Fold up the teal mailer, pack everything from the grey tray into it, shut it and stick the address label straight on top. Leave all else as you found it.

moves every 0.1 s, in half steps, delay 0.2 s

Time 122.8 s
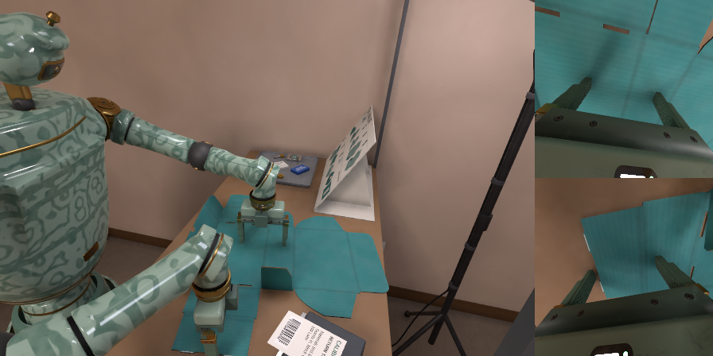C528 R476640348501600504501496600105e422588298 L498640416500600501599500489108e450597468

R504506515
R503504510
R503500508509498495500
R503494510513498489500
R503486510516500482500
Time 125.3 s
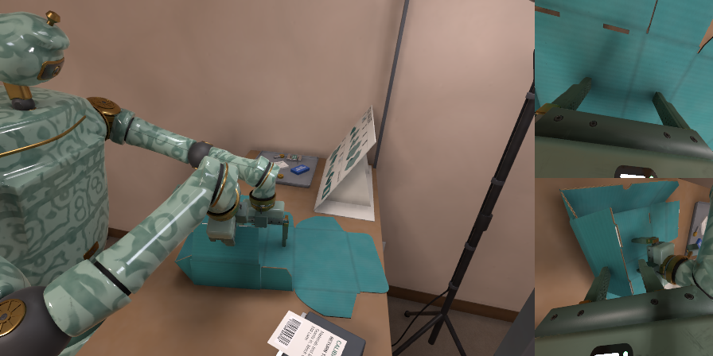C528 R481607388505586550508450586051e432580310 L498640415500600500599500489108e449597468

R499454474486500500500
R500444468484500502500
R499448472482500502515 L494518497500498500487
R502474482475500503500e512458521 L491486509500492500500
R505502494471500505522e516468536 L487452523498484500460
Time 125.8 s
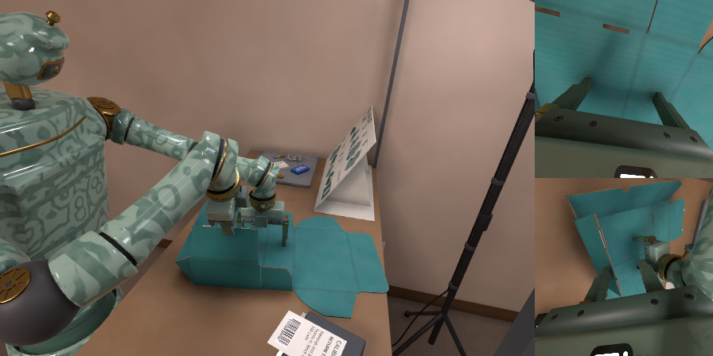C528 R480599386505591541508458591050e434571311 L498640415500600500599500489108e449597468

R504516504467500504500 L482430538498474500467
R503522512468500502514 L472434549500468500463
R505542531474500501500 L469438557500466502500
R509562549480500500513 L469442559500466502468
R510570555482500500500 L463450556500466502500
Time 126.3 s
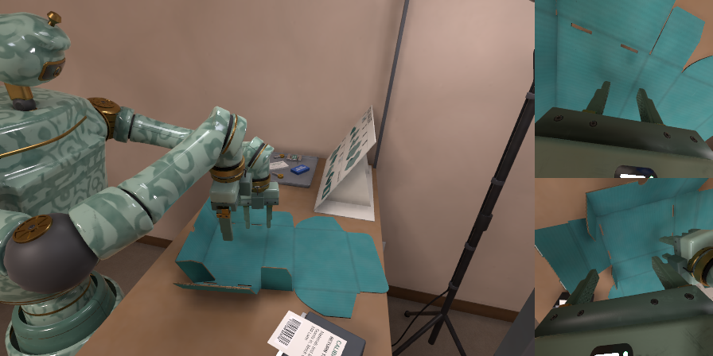C528 R481599385501599515509484598095e438561320 L493628423501600500600499507032e451590479

R508574553484500500500 L450460555500464502500
R504580539 L434472553502466502500
R500586522498500500500 L420482551502468502500e468476573
R499592510 L410490544500468502500e462484570
R498592504 L405496542500468504500e460482566
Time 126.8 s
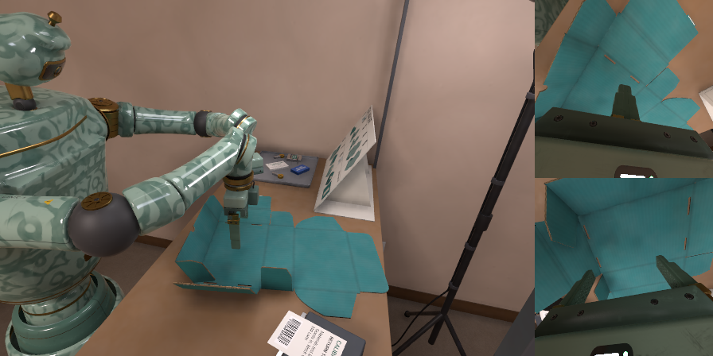C528 R484618398500600500509500600108e442567339 L481616438501600500592499539000e447579500

R496574500 L405496538500470504500e461480558
R498556496 L410496534500470502500
R498536498 L422498529502474502500
R498520502 L443498524502482502500
R498522502 L470500513500490504500
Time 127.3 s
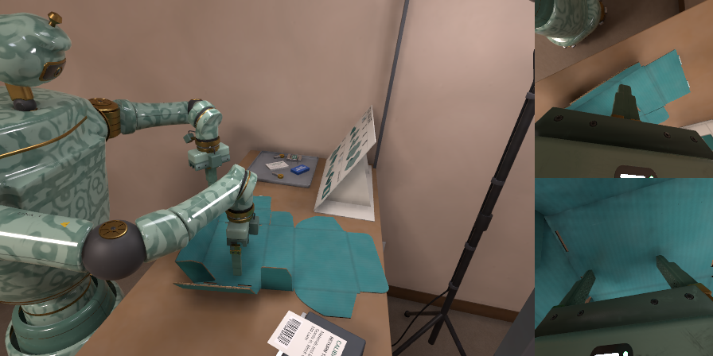C528 R484640399500600499509501600108e440581341 L456614449501600500577499564000e436574517

R498528502 L492500503
R496530500
hold
hold
hold
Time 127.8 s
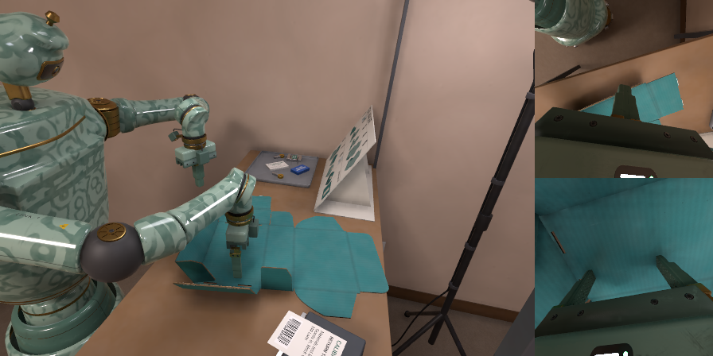C528 R484640399501600500510500600108e440581341 L448614452500600500571500571000e432572521

hold
hold
L506502501
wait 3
L508534501
L512568501
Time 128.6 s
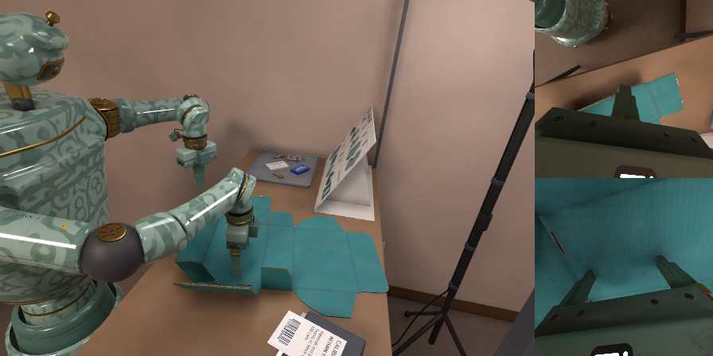C528 R484640399501600500510500600108e440582341 L449614452500600500571500571000e432572521

L514580502
L518576502
L540558504500498498500e495542491
L564536507
R498530502 L570526506500494500500
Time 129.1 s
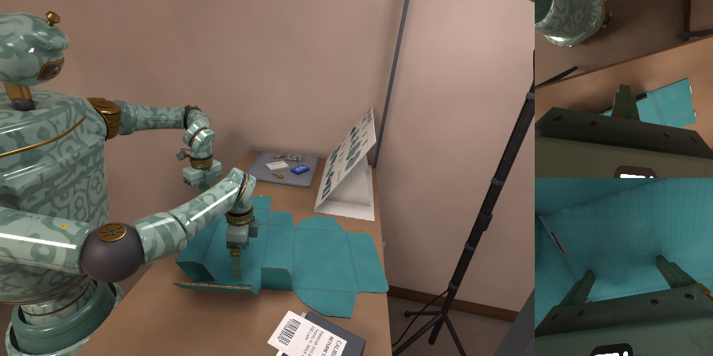C528 R484640399501600500510500600108e440582341 L452631452499600500571501571000e430582521

L563508499500488500500
L556500488500478498500
L551502478500470498500
L542502468500468500500
L535500460500466500500
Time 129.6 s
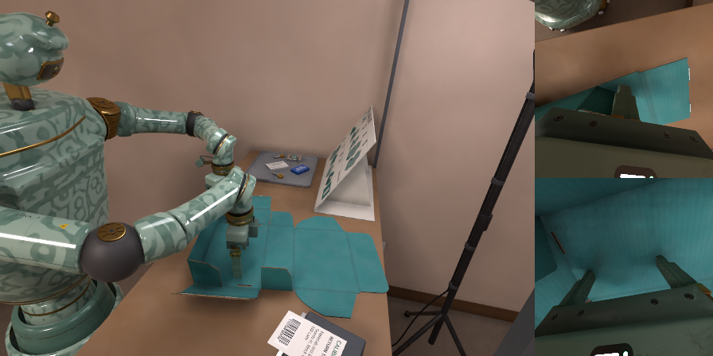C528 R484640399501600500510500600108e440582341 L468635451500600500561500579000e434586516

L523502454500466500500
L514502451500468500500
L502502448500466500500
L490502447500466500500
L479502451498468500500
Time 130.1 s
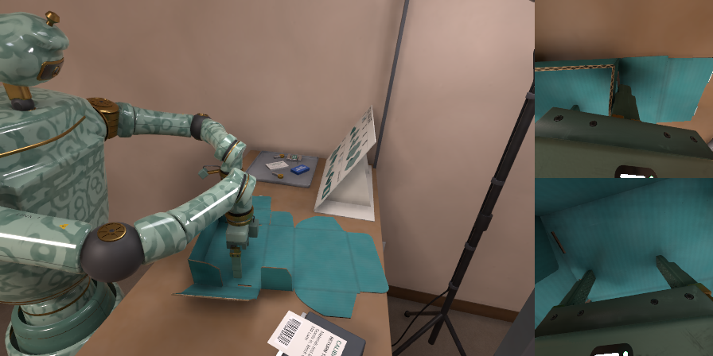C528 R484640399501600500510500600108e440582341 L475635439500600501532500595000e442585505

L472502459498470500500e511502477
L481502474500482500500
L495500493
L505480507500504500500
L512456515500510500500
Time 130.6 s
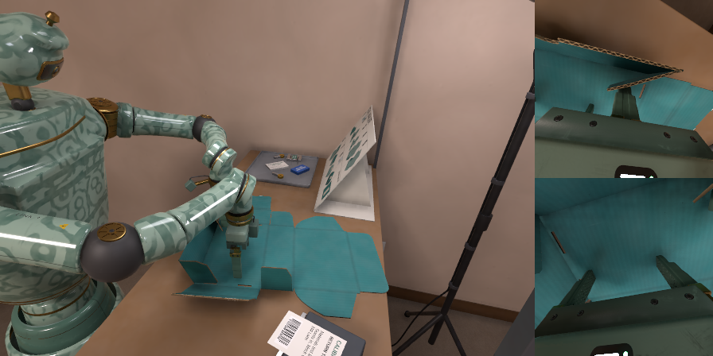C528 R484640399501600500510500600108e440581341 L469635429500600501509499600000e447584497

L522436523500518502500
L535426528500518502533
L557440533500506500500
L579464535500492500540
L591492534500484502533e506502487
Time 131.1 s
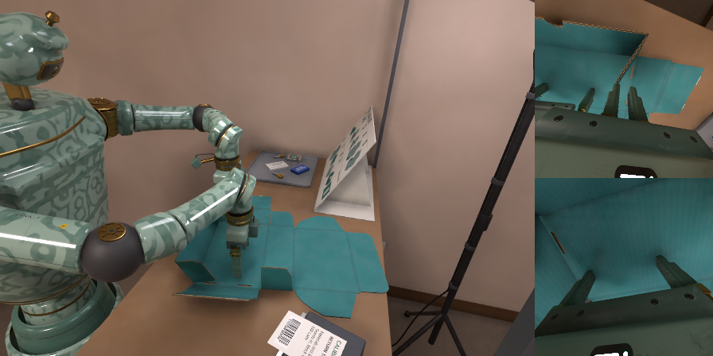C528 R484640399501600500510500600108e440581341 L477619435500600500519500598033e447574500

L591516528498486500535
L590536522496496500500
L587550518494506499513
L571550514494510499500
L549542512496508498500
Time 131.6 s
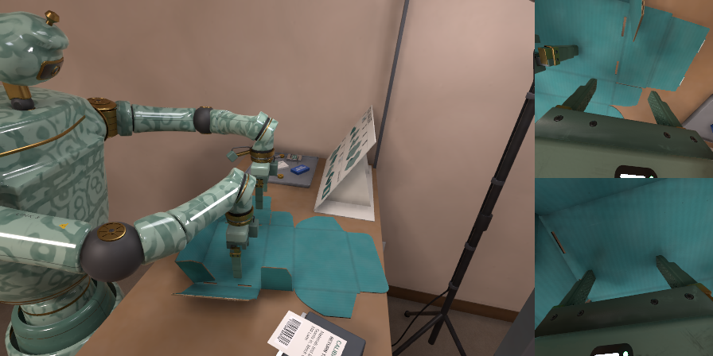C528 R484640399501600500510500600108e440581341 L499621442499600498512502599103e449576496

L525526507
hold
hold
hold
hold
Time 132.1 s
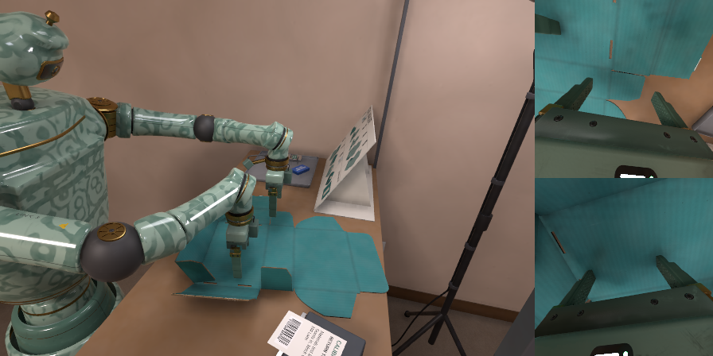C528 R484640399501600500510500600108e440581341 L507628444500600495517505598103e450581490

hold
L504504500
L504506500
hold
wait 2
L502540500
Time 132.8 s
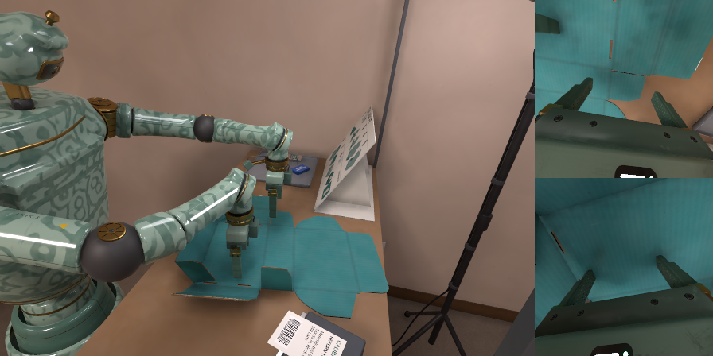C528 R484640399501600500510500600108e440581341 L507629444500600495517505598103e450582490

R500530504 L500574498
L503564494
R501528506 L505536494500502500500
L505518492
L503512488
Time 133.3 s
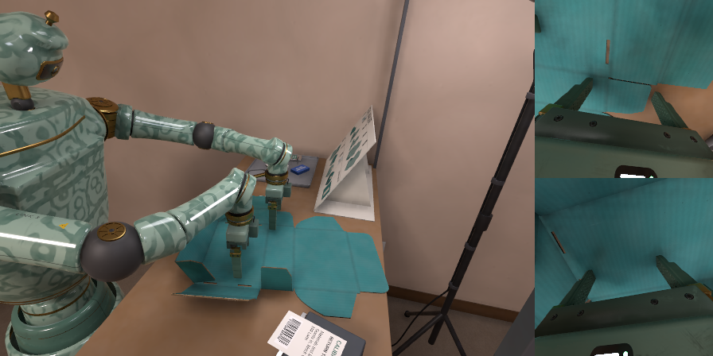C528 R484640399501600500510500600108e440581342 L507640443500600495517505598103e449587489

L504510486
L502506484
L502506486
L503504488
L503500488490500497500
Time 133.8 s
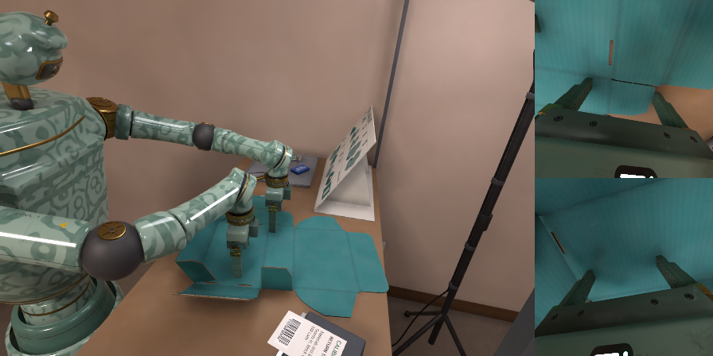C528 R484640399501600499509500600108e440581342 L507640442500600497517503599105e450587487

L503494488485500492500
L503488490481500486500
L503480488478498481500
L506470487473490487500
L510460485470484497500
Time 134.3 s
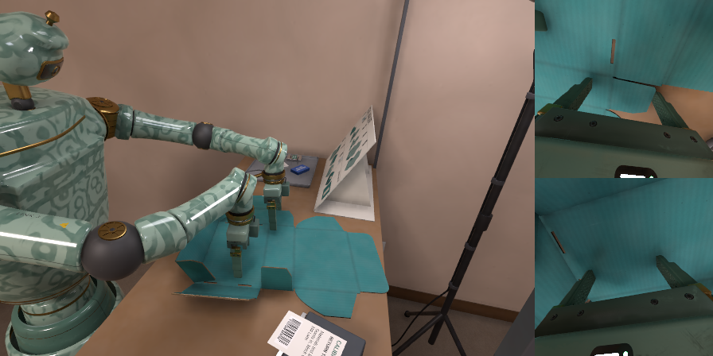C528 R484640399501600500510500600108e440581342 L507638442508599489516509598105e448589492

L510456481467484506500
L510458481464490512495
L505466476466500514500
L501474474472510517495
L499482470482514516500
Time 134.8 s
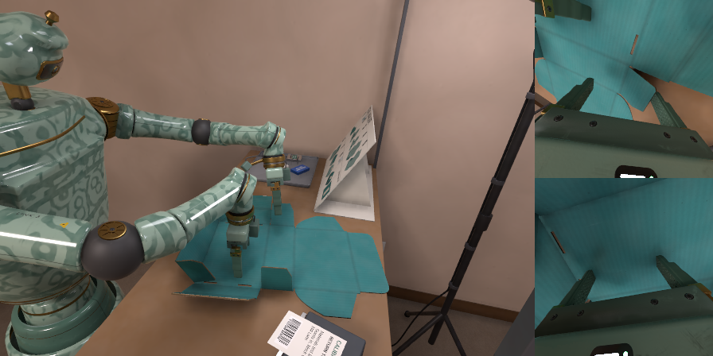C528 R484640399501600500510500600108e440581342 L509626438508592462504538593101e445588498

L498490468490512513483
L498498468495508508500
L497502470498504502478
L498512468
L498524466500500500482
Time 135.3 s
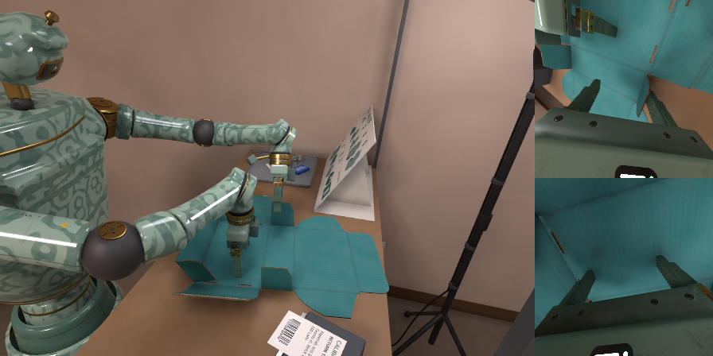C528 R484640399501600500510500600108e440581342 L508623431496589454508546588064e448586492

L500538464
L500548466498498500491
L499550474
L500544484500500500500
L501528492
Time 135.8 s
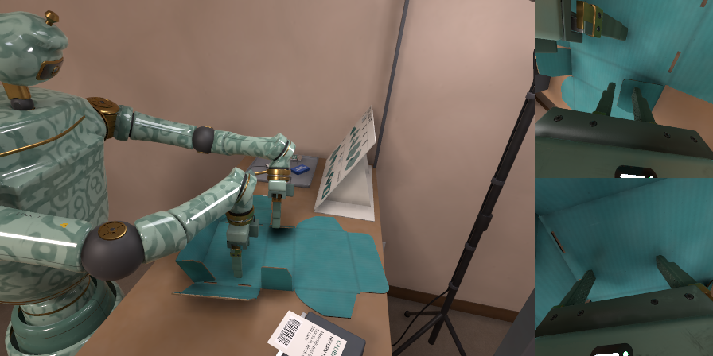C528 R484640399501600500510500600108e440581342 L507633421496588453508547588030e449591485

L502508498500500500505
L503486506506500501500
L504462521512500501513
L496436534518500500500
L485424545522500498514
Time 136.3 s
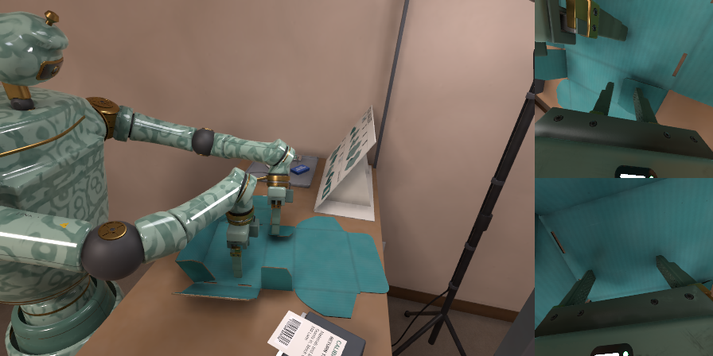C528 R484640399501600500510500600108e440581342 L506633421496590457508544590046e449592484

L475430560524500499500
L465446575524500499516
L456470584520500500500
L454494587516500502514
L457512592516502502500
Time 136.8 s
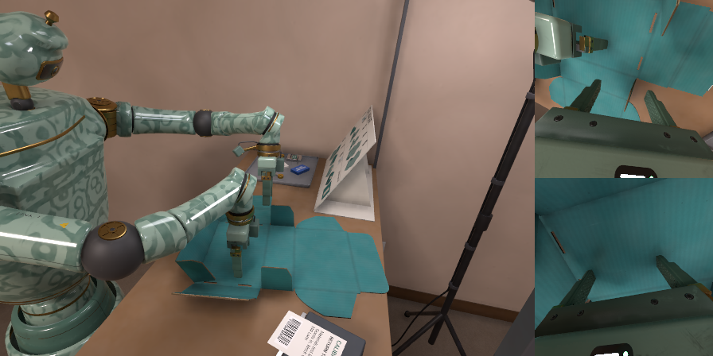C528 R484640399501600500510500600108e440581342 L499615436499597476509524597077e449579495

L463528594516504502508
L474546588514508500500
L481558580514512500505
L489554563510510501500
L493544545508508501500e478522520
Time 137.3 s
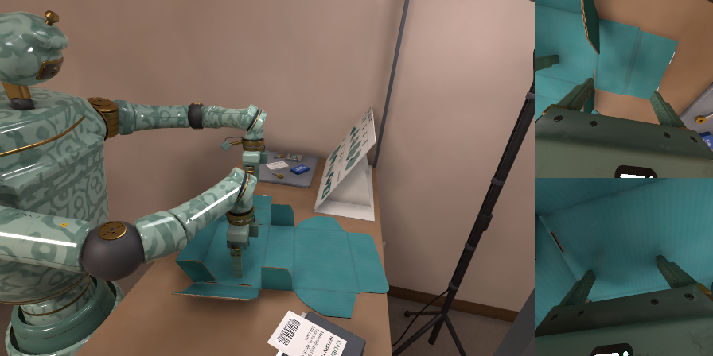C528 R484640399501600500510500600108e440581342 L489622460500600490513510599104e438578513

L497526526e489514509
Le496506504
hold
hold
hold
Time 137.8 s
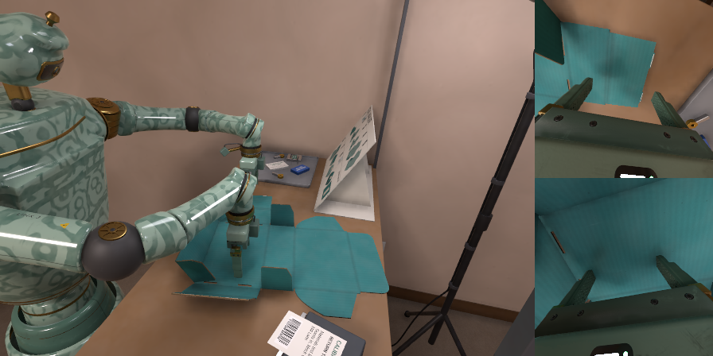C528 R484640399501600500510500600108e440581342 L487629469499600495518505598104e433582518

hold
L504536498
R502528504 L504566496
R503530506 L502558496
L503534494
L505518492
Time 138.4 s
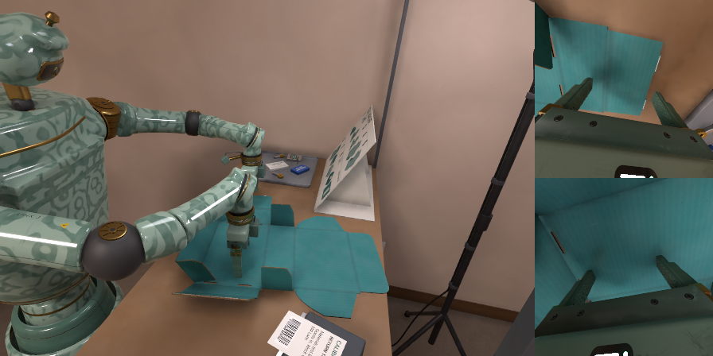C528 R484640399501600500510500600108e440582343 L487638468499600495517505598104e433587517

L505508491
L503506490
L503506490498502500500
L501504488
hold
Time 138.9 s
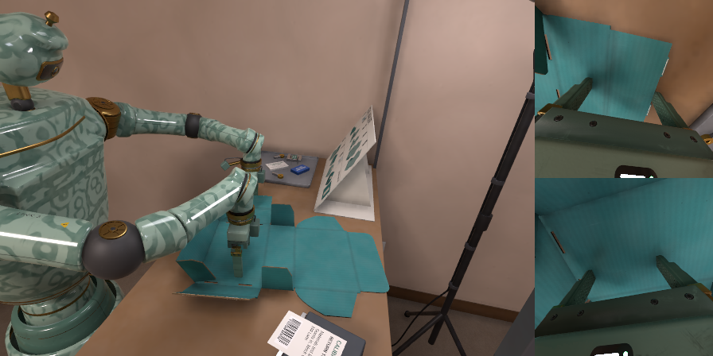C528 R484640399501600500510500600108e440582343 L487640467500600497517503598105e433588516

L503498488490502497500
L503494488487500492500
L503488488481500486500
L506480487478498481500
R502530504 L508468485473490487500
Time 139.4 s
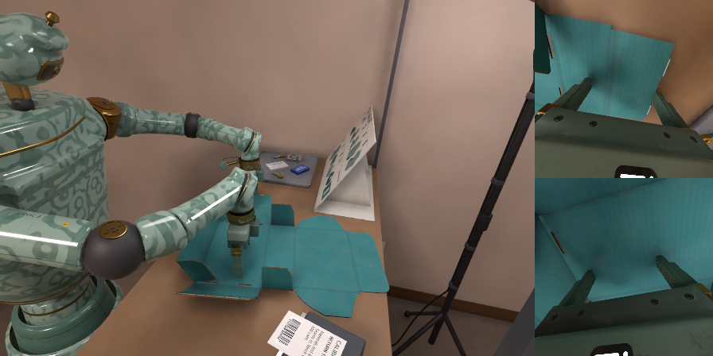C528 R484640399501600500510500600108e440582342 L487639467505600493516507598106e432588518

L508460483470484499500
L508458481465486506500
L506460479464490512494
L503466472468500517500
L502470468470510519497
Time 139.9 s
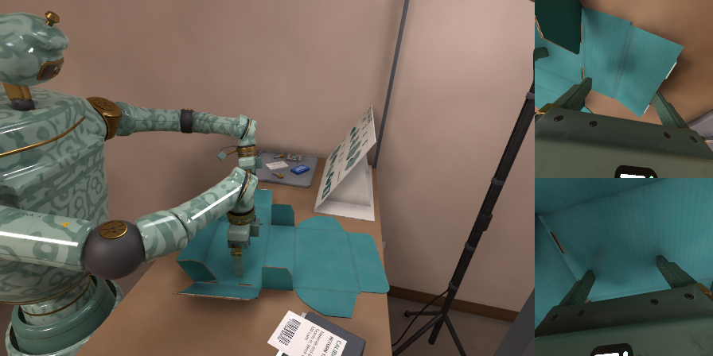C528 R484640399501600500510500600108e440582343 L489629465512595471506529596106e425586524

L500452462470514517500
L499432456470514513491
L498430443477508507500
L499440436485504504481
L498456431
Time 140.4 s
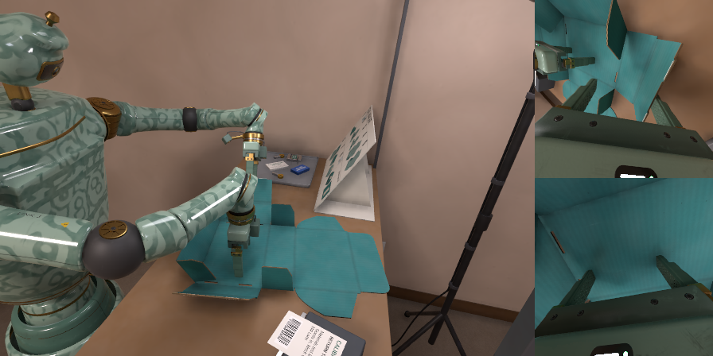C528 R484640399501600500510500599108e440582343 L488615456496585447507553585091e429584521

L499470437496500500486
L497484437500500500500
L496496431506500501492
L495506421510500499500
L495514423510500499500
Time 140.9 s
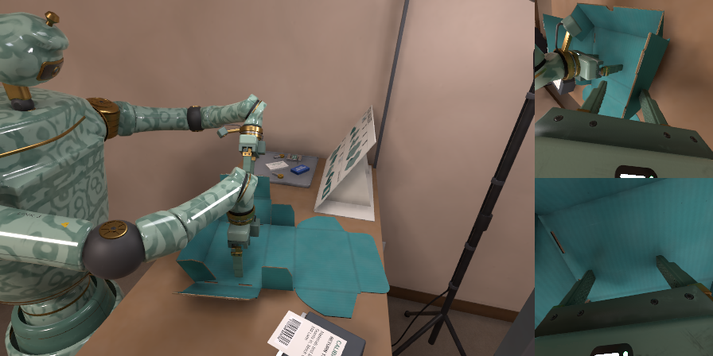C528 R484640399501600500510500599108e440582343 L486605438495583445508555583050e437581515

L499514452506500501500
L504506484502500500500
L505484511506500499500
L505460523512500499500
L511444531518500498500
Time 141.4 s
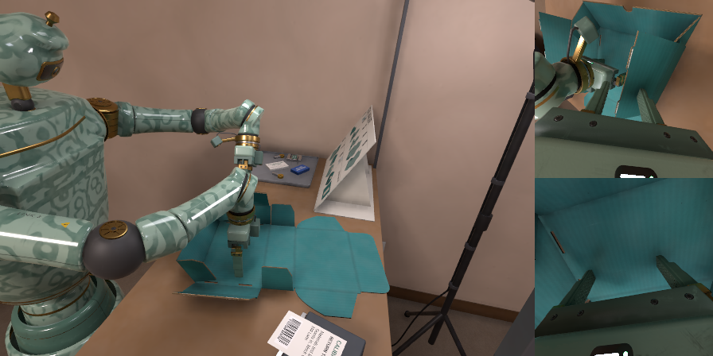C528 R484640399501600500510500599108e440582343 L485606425495587451508549587050e444580505

L518440538524500499496
L521462531528500499500
L524490521532500498497
L528506519534500498500
L530510517534500498497
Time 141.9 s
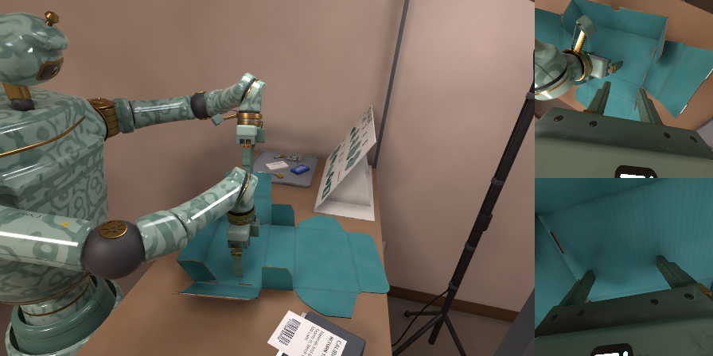C528 R484640399501600500510500599108e440582343 L487594433497596471509529595043e447566503

L534514516531500495500
L541520515527500495500
L555542508517500494500e517522460
L568562500505500492497
L572570500499500492500
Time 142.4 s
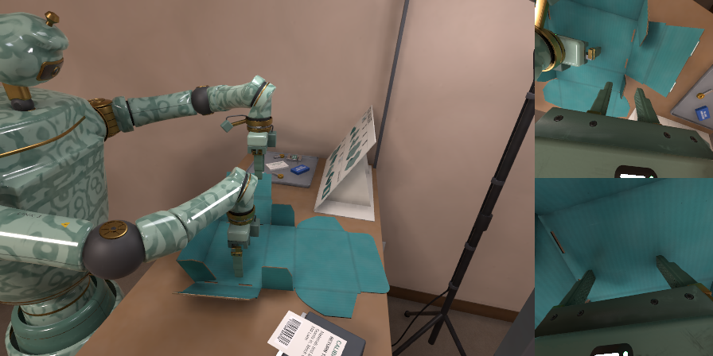C528 R484640399501600500510500599108e440582343 L496597436501600499509501600040e451559492

L568568504499500492500
L558558505499500492500
L546542501499500492500
L528524501
L512510501498500498503
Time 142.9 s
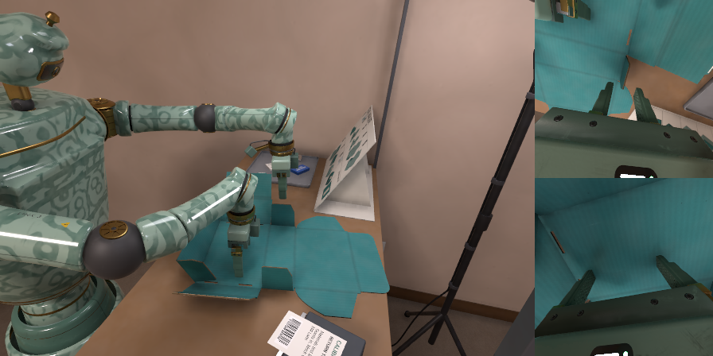C528 R484640399501600500510500599108e440581343 L513613437507600500509499600037e454570482

hold
L504504500500500500496
hold
hold
hold
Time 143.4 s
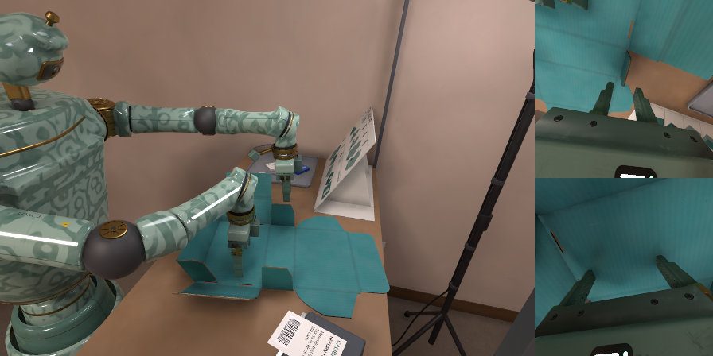C528 R484640399501600500510500599108e440581343 L515615437509600500509499600036e454572481

L510524501
L514544500
L514552498498502500500
L512548497
L508532501
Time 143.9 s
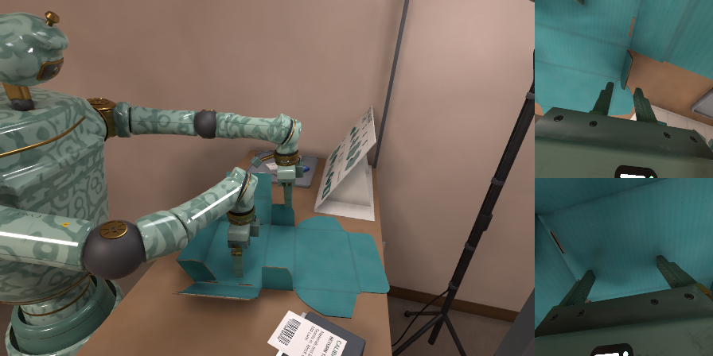C528 R484640399501600500510500600108e440581343 L516620437508600500509500600036e454574479

L504512500
hold
L504504500500500500495
hold
L504502500500500502495
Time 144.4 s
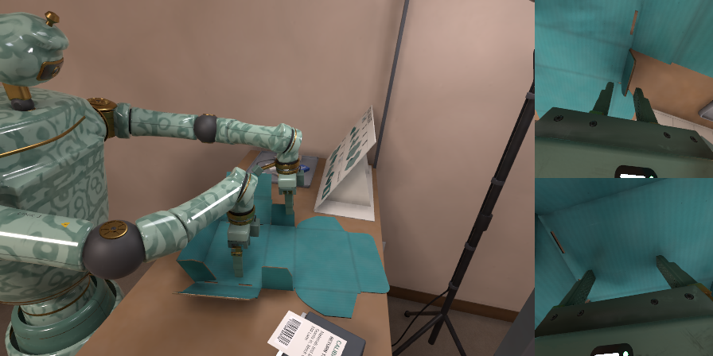C528 R484640399501600500510500600108e440581343 L517626436509600499510500599034e454578478

hold
L504504502500500500495
hold
L502504500500500500495
hold
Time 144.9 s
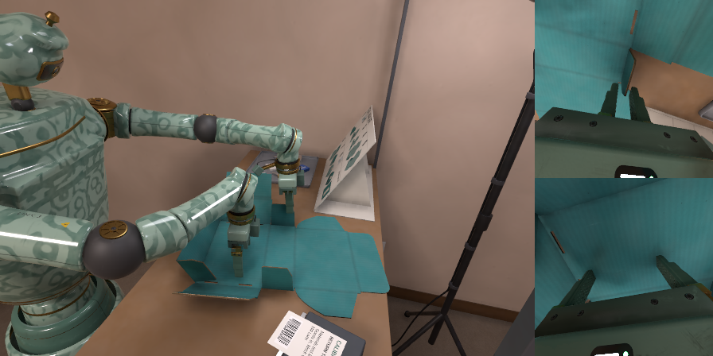C528 R484640399501600500510500600108e440581343 L517626437509600499510500599021e454578478

L504502500500500500495
hold
L504504502500500502497
hold
L504504500500500500497
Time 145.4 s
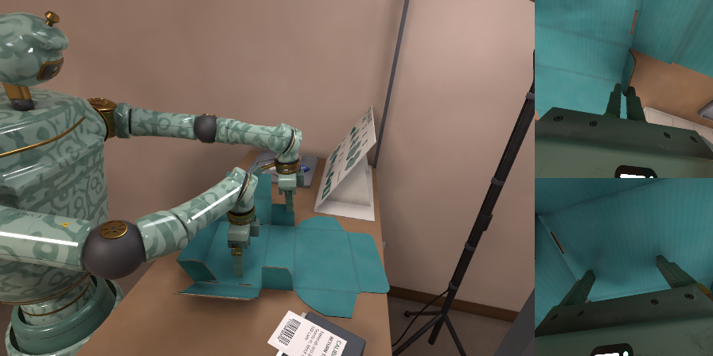C528 R484640399501600500510500600108e440581343 L517626436509600499510500599005e454578479

hold
L502502504
L494498503
L482494502
L468488502502500502505
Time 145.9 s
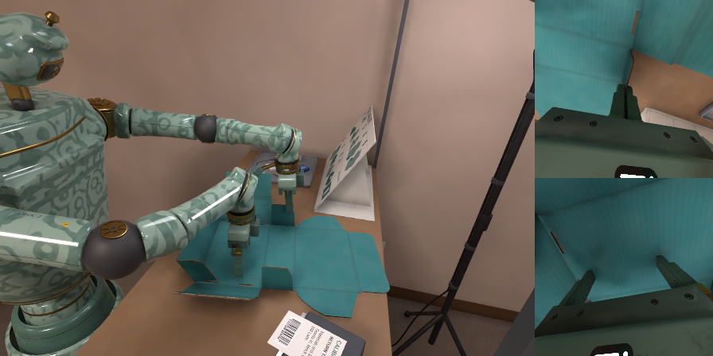C528 R484640399501600500510500600108e440581343 L517625436509600498510501599002e454578479

L457484503
L449488504500500504505
L445494504
L445502506
L449510506
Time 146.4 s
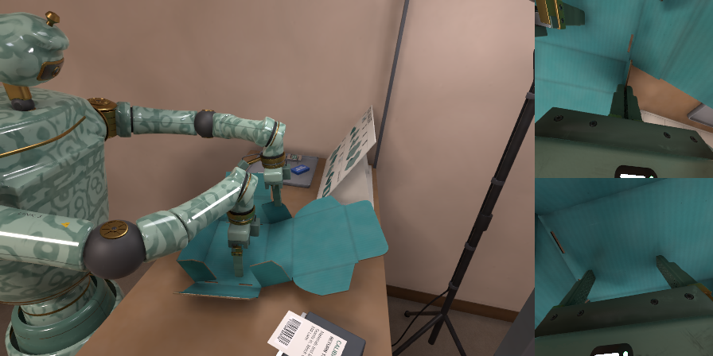C528 R484640400501600500509500600108e440581343 L507621437512599499509500600003e452577488

L449520506
L449528504
L453536505502500504500
L457540503
L468542502
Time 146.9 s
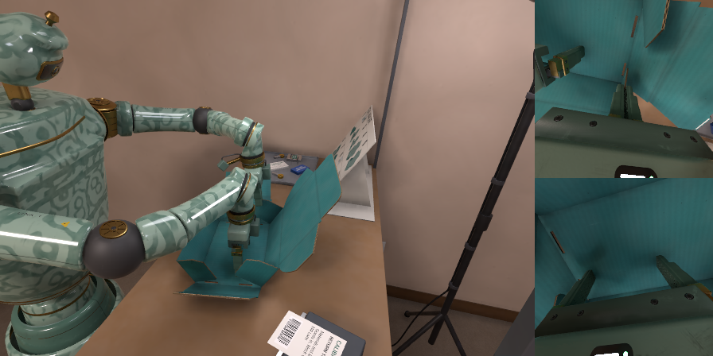C528 R484640400501600500509500600108e440582343 L493623438512599499509500600003e448577498

L482536502500502504500
L492526503
hold
hold
hold
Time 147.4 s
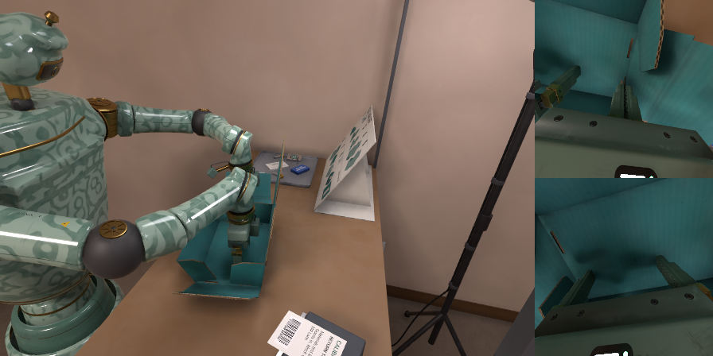C528 R484640400501600500509500600108e440582343 L486628439512599499510500600003e445580502

R500508498500500498493 L504512500500500502490
R501482494499500494480
R499446488499502490500 L502514500500500498500
R494418485500502484486 L496516502500500496500
R482424478498500480500 L496516502500500496500
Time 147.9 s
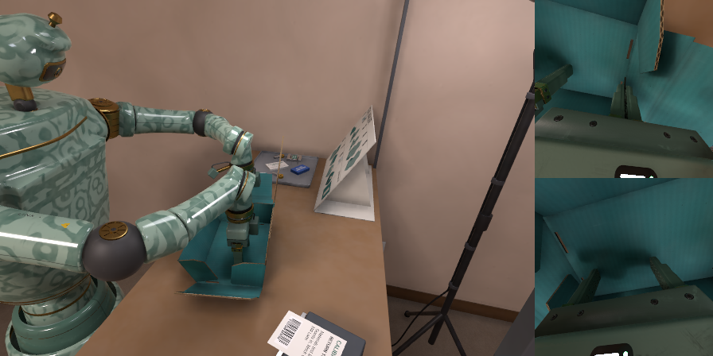C528 R484637399504600499509501600088e441581341 L487629439512599499510500600002e445580502

R475438471497500475484 L498514502500500498500
R470446464497500470500 L498514500500500498500
R468454460498500468494e483476436 L498514502500500496500
R469472456497500470500e481490439 Le494516501
R469494454496500467500 L500510500500500502500
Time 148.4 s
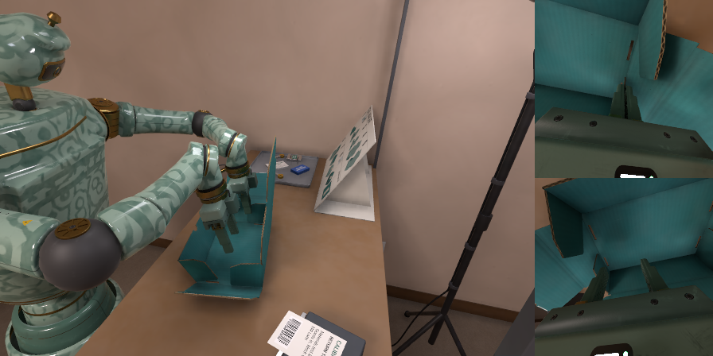C528 R478619391529596497510500600052e440568326 L486630439519598498510500600002e444582504

R469514454494500467500 L500510500
R472530459495500469500
R481554470497500475500
R492568481498500482476
R499558494500500486500
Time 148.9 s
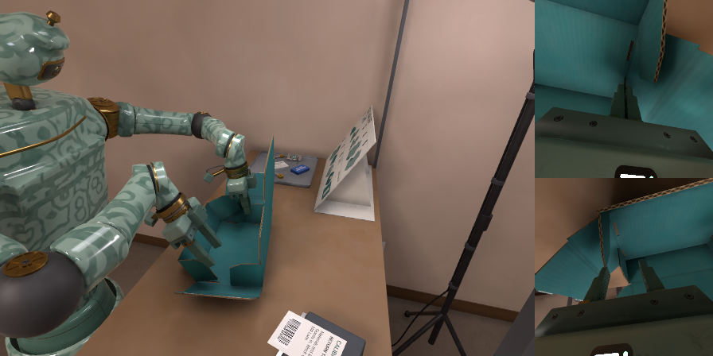C528 R470623379558581494510500600052e433573310 L486630439520598498510500600002e443583505

R502540500499500490468
R506528503499500492500
R512520501499500492503
R518512500
R524504499500500502504
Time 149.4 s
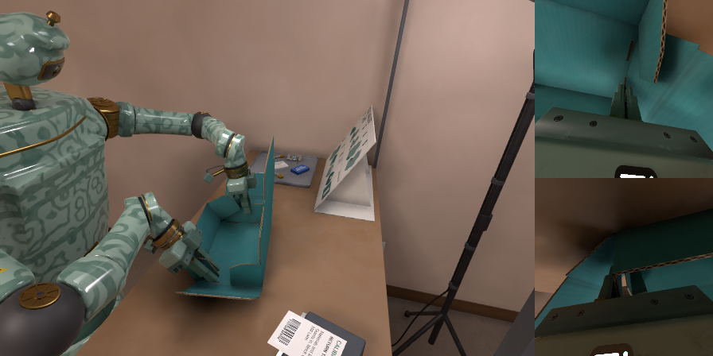C528 R471633378566575493510500600020e432581310 L486630439520598498510500600002e443583505

R525504497501500506500
R527508497501500508500
R527510497501500510500
R526512499501500510488
R524514501501500508500
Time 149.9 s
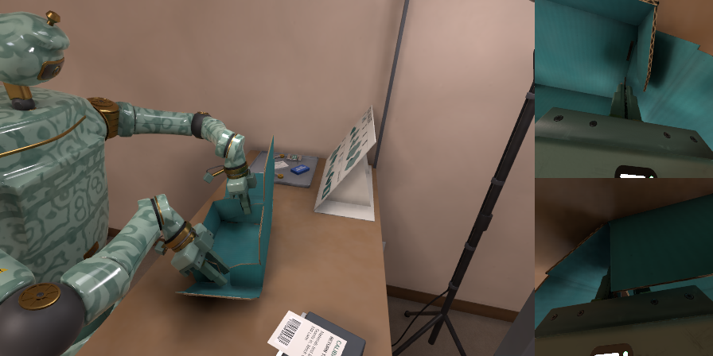C528 R477635377562579494510500599026e432581310 L486630439520598498510500600002e443583505

R522514502501500506495
R520512502
R520514498
R515512496498500500491
hold
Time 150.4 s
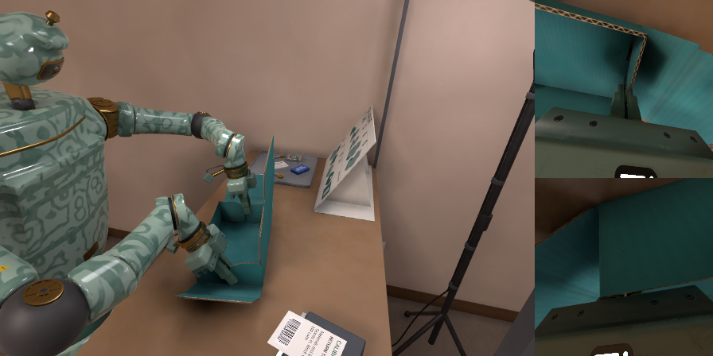C528 R482636378557582494510500599009e433581312 L486630439520598498510500600002e443583504

hold
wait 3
L498510500500500504514
L498510500500500504512
L500508500
hold
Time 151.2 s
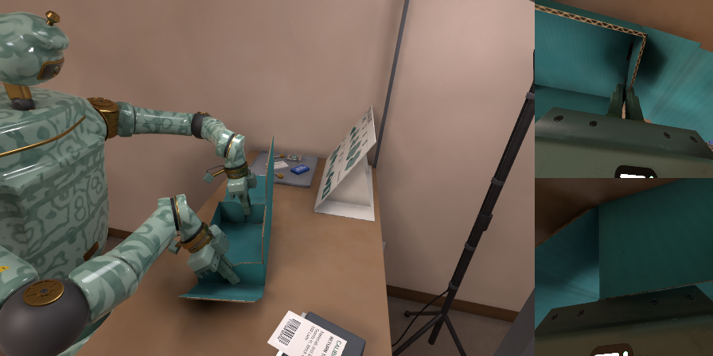C528 R483637378557582495509500600003e433581312 L486631439520598498509500600015e443583504

L500486500
L500466502
L501444508500500502503
L504428519498502504500
L506426537493500509503
